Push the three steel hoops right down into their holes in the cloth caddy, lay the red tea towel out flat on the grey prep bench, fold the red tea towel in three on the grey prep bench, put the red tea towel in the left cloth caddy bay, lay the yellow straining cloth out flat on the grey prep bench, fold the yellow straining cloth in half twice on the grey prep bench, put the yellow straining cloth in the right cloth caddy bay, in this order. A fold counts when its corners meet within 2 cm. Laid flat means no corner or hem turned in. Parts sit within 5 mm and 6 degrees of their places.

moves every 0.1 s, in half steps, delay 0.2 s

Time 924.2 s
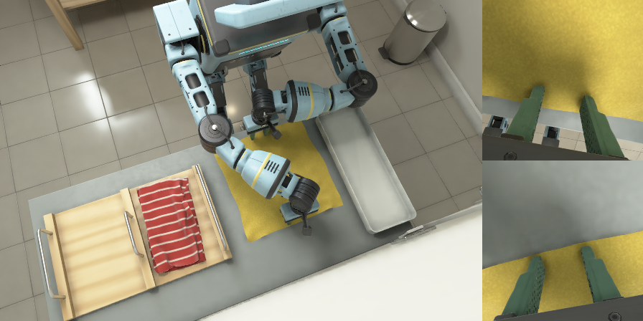C569 R561803310505599487407500464040e495746361 L532803386502600495407500464040e606749404

hold
hold
hold
hold
hold
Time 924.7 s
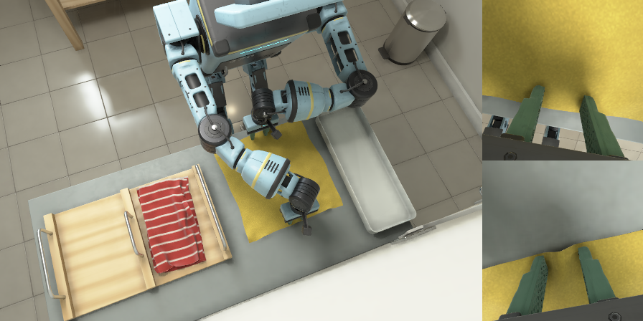C569 R561803310505599487407500464035e495746361 L532803386502600495407500464039e606749404

R501502498500500500495 L500502500500500500495
hold
hold
hold
R500502500500500500495 L500502500500500500495
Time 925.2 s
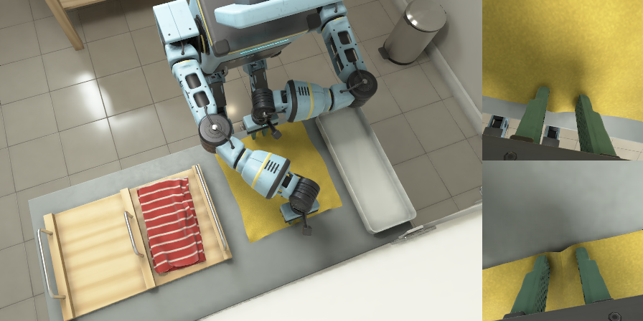C569 R561803310505599487407500464030e495746361 L532803386502600495407500464030e606749404

hold
hold
hold
R500502500500500500495 L500502500500500500495
hold
hold
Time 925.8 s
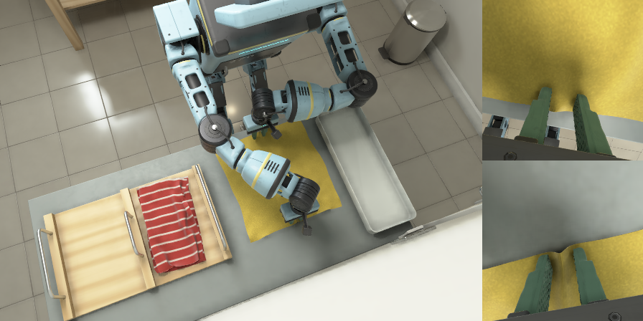C569 R561803310505599487407500464020e495746361 L532803386502600495407500464020e606749404

hold
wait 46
R500502500502500501495 L500502500500500500494
hold
R500502500500500500500
hold
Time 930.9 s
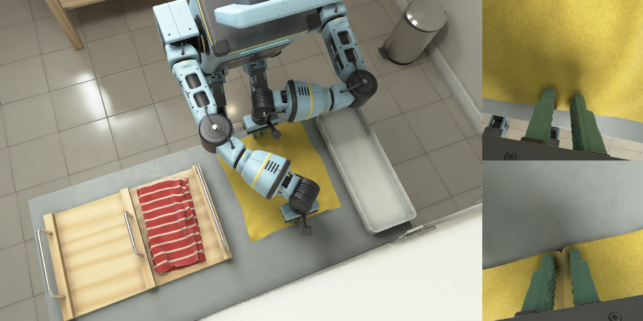C569 R561803310505599487407500464015e495746361 L532803386502600495407500464015e606749404

hold
hold
R500502500500500500495 L501502498500500500495
hold
hold
L500502500
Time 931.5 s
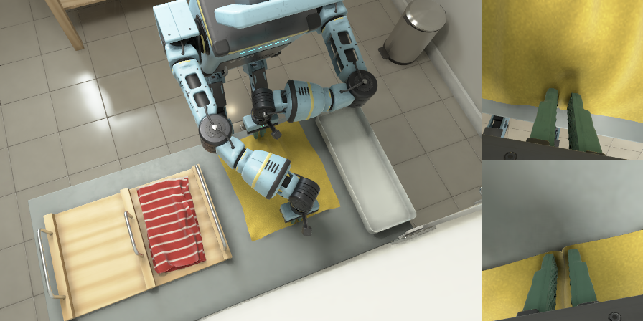C569 R561803310505599487407500464010e495746361 L532803386502600495407500464010e606749404

R501502498500500500497 L500502500500500500497
hold
hold
hold
R500502500500500500495 L500502500500500500497
hold
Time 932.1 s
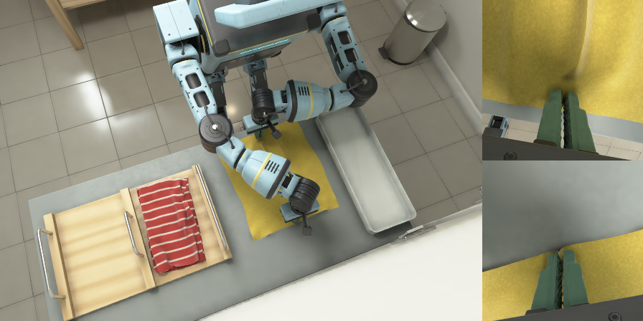C569 R561803310505599487407500464004e495746361 L532803386502600495407500464005e606749404

hold
hold
hold
L500502500500500500504
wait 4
R498496499 L498494499
R496490499497500501500 L498484499e500486500
R497480497 L498478499499500502500
R499474497497500501500 L498474499
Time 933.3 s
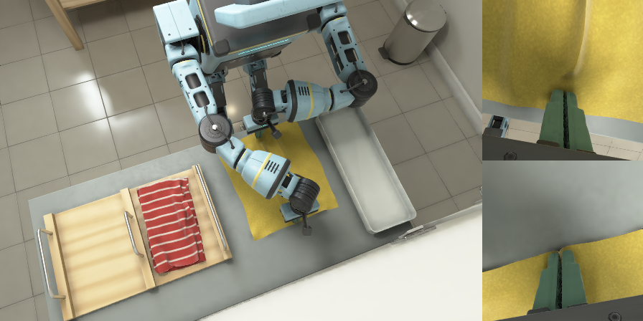C569 R561803310505599487407500464002e495746361 L532802386502600495407500464002e606749404

R497470501497500501500 L500472500499500502500
R496464500495500502500 L498466499499500504500
R496460500495500502500 L498464499
R497460501497500503500 L497460501499500504500
R496460500497500503500 L496460500
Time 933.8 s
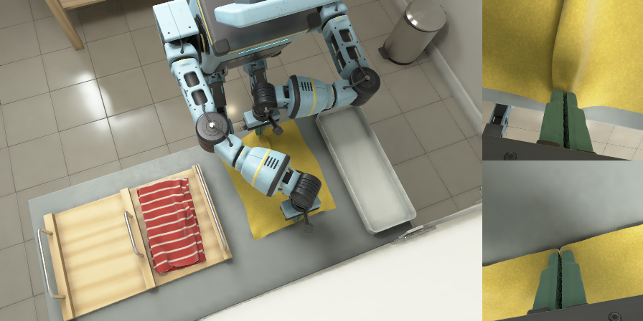C569 R560795310504599484407498464002e493741360 L531795386500600494407498464002e607745404

R492462499495500502500 L492462499500500504500
R483462493495500502500 L485464494500500506500
R476462489494500504500 L478464491497500507500
R473464487494498504500 L474466490496500509500e489480496
R469464486492498503500 L472468489496500509500
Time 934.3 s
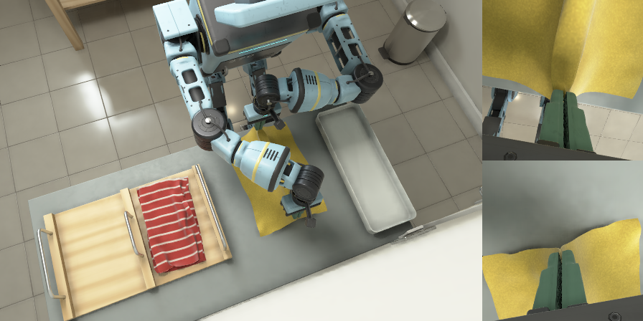C569 R558784309501598479407494465002e491735359 L529784386496600493407493464002e606740404

R465464486492500505500 L470464488496500509500
R465460486492500505500 L469462486496500509500
R466466487494500504500 L471464487496500509500
R466468487494500504500 L470464488496500509500
R466468487493498506500 L468464490496500509500
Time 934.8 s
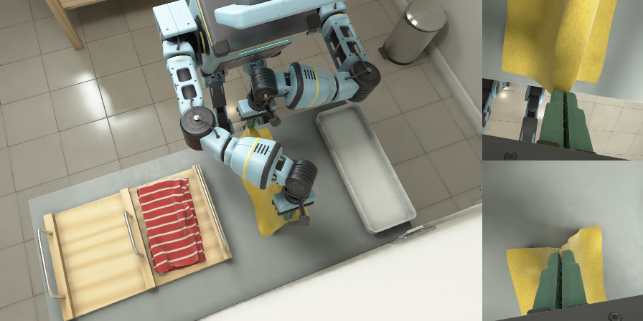C569 R549774306497596473407487464002e484730358 L521774382487599490408485464002e602736403

R466464487492498505500 L468464488496500509500
R468464490492500505500 L468466488496500509500
R470466488493500506500 L470470488496500509500
R472468489494500504500 L472468489496500509500
R473468487492500503500 L471466491496500509500
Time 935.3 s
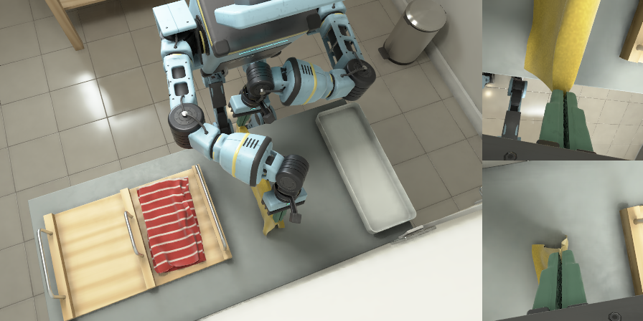C569 R541766303494594467408482465002e477725357 L514766379480597487409476465002e597732402

R472470489492498505500 L474470490496500509500
R473478492493498506500 L478474491496500509500
R479482494 L483478493
R485486494 L487484495
L493492497
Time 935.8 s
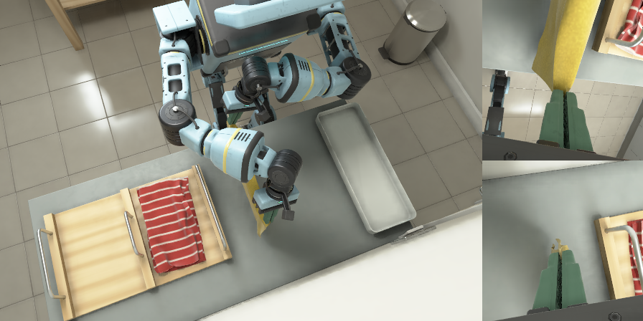C569 R533757300490591460410475465002e471721357 L506756376471594484412467466002e593730401

hold
hold
hold
R500500500
hold
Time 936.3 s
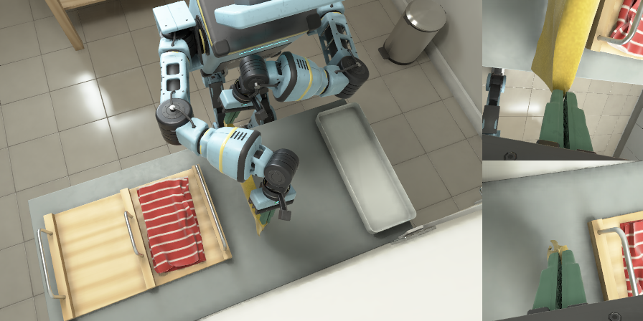C569 R531755299489591460410474465002e470720357 L504754376470594483412466466002e591729401

hold
hold
hold
hold
hold
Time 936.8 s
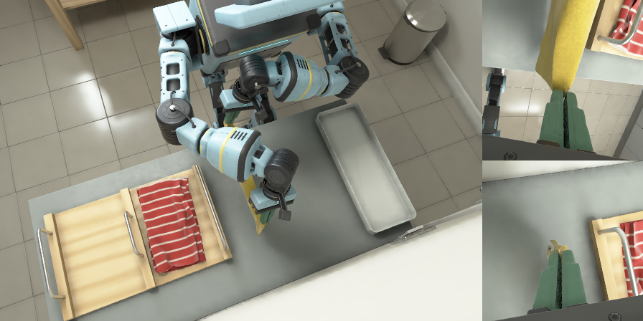C569 R531755299489591460410474465002e470720357 L504754376470594483412466466002e591729401

hold
hold
hold
hold
hold
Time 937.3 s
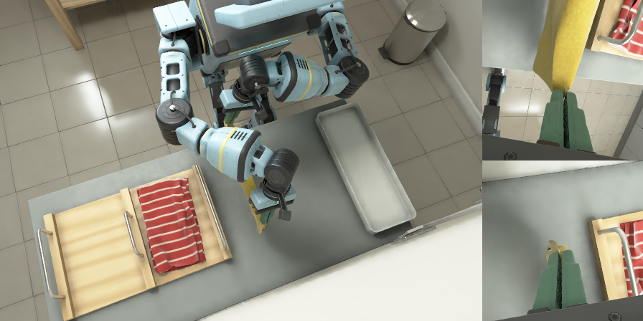C569 R531755299489591460410474465002e470720357 L504754376470594483412466466002e591729401

hold
hold
R503508499497500501500 L499510502499500504500
R505518498494500504500 L501520503497500507500
R511526500493498508500 L507526503496500509500
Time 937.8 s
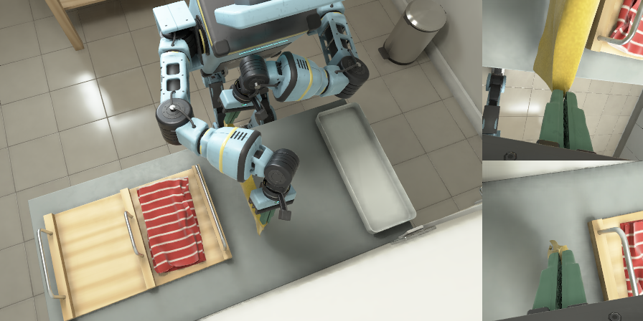C569 R531755299489591460410474466002e470720357 L504754376470594483412466466002e591729401

R518528503490498509500 L516528504496500509500
R528528506491498507500 L524530509496500509500e547526507
R534528511493498508500 L533530515496500509500
R541530516493498508500 L538530517496500509500
R544534519493498506500 L543532517499500508500
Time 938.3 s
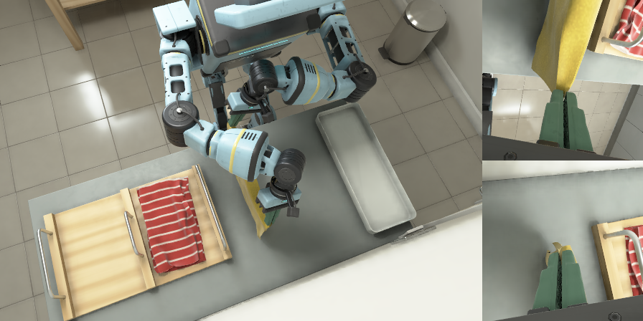C569 R535762300484587453412466467002e474722357 L508762377463590479416458467002e599736402

R542532518494498504500 L543532517500502506500
R539532515494500504500 L540532518
R538536513 L537534516499500502500
R538538513497498501500 L535538514499500504500
R536536512495498502500 L535538514
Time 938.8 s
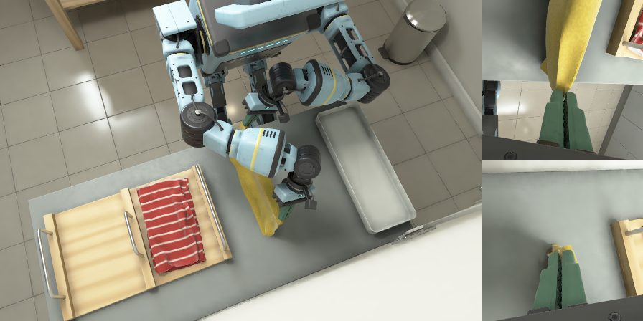C569 R546770304480583448414459468002e484726358 L518770382457588478418452469002e614745407

R536536512495498502500 L537536514499500502500
R535536514497498503500 L537536514499500502500
R535536516497498503500 L539538515501500503500
R537536514497498503500 L539536515500500504500
R539534511497498503500 L537534514499500504500
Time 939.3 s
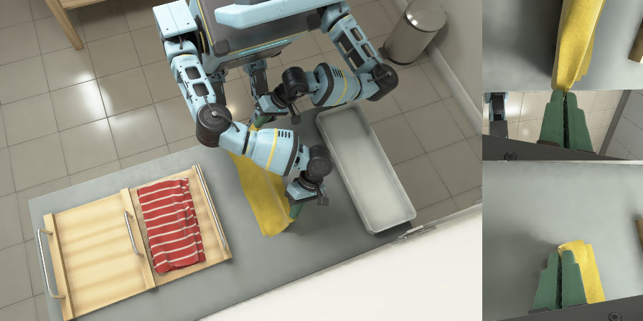C569 R556780308479581446416457468002e494731361 L528780385455586477419450469002e625753414

R536534512497500503500 L533536515e537518538
R534534511495498502500 L531536514499500502500
R532532510495498502500 L531534514499500504500
R528532511 L528534515
R524524509497498501500 L528528511501500503500
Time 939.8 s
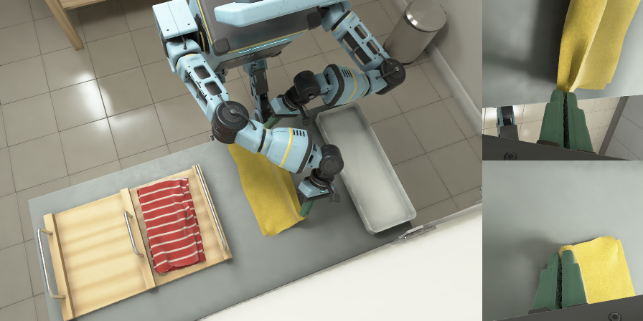C569 R566791312477579443418453468002e505737366 L539791389453585476421447470002e636760424

R521524506497498503500 L525526508501500503500
R521522506 L521524506499500504500
R521520508497500501500 L519522507
R516516504 L514516508
R510514502 L510512506
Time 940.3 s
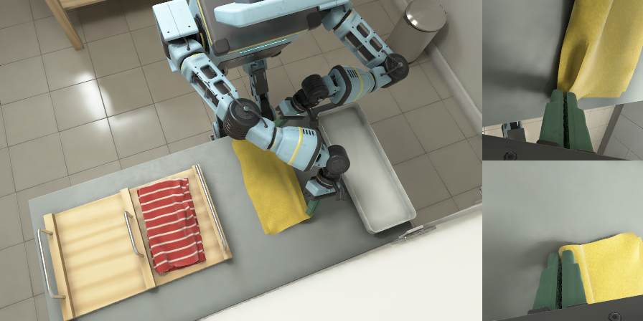C569 R573797314476577441419451469002e514742372 L546798392450583475423444470002e643766434

R504508500
L502502501
hold
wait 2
R500498500499500502514 L499498502499500502514
R502496501499500502512 L501494503499500502512
